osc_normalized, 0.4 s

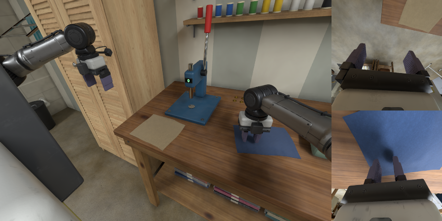R 598 -224 825, 0 -1 -100, 31 -95 1, 30. L 406 315 1052, 0 0 -100, 0 -100 0, 94. Camera 90 -219 1272, 67 49 -56, 53 -84 -11

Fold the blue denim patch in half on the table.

[-0.001, 0.000, -0.065, 0.003, -0.003, -0.003, 0.35, 0.000, 0.000, 0.000, 0.000, 0.000, 0.000, -1.00]
